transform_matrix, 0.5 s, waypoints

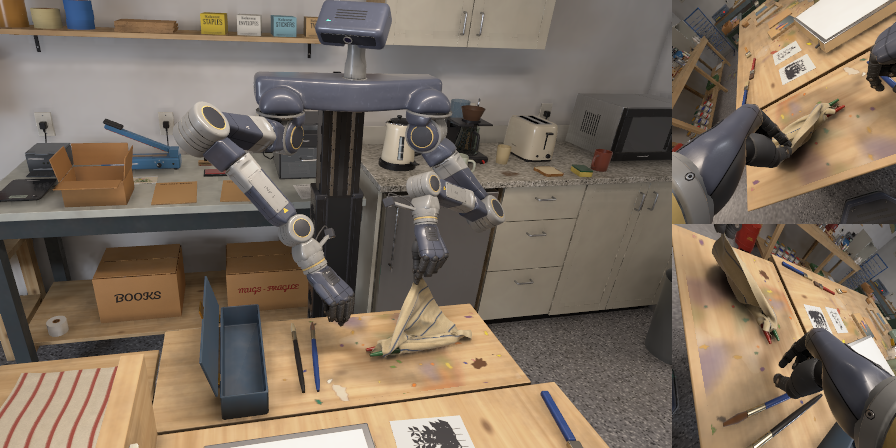R 446 -117 78, 0 0 -100, 72 70 0, 3, tips 15 34 124, 16 60 125, 7 44 74, -10 40 66, -21 39 60. L 395 99 141, 0 -14 -99, -100 -7 1, 0, tips 12 -41 124, 17 -51 126, 6 -45 63, -10 -43 56, -22 -42 51. Base. Camera 1336 -342 777, -87 21 -44, 21 98 5
right matrix: -0.697 0.717 0.003 0.446 0.717 0.697 0.001 -0.117 -0.001 0.003 -1.000 0.078; gripper: 0.003; thumb: 0.015 0.034 0.124; index: 0.016 0.060 0.125; middle: 0.007 0.044 0.074; ring: -0.010 0.040 0.066; little: -0.021 0.039 0.060
left matrix: 0.073 -0.997 0.003 0.395 -0.987 -0.073 -0.141 0.099 0.140 0.008 -0.990 0.141; gripper: 0.000; thumb: 0.012 -0.041 0.124; index: 0.017 -0.051 0.126; middle: 0.006 -0.045 0.063; ring: -0.010 -0.043 0.056; little: -0.022 -0.042 0.051
base: 0.000 0.000 0.000

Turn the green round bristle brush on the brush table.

right index: 0.015 0.060 0.125
left matrix: 0.073 -0.997 0.000 0.366 -0.988 -0.072 -0.139 0.115 0.139 0.010 -0.990 0.076; thumb: 0.017 -0.054 0.120; index: 0.018 -0.038 0.121; ring: -0.011 -0.043 0.055; little: -0.021 -0.041 0.051
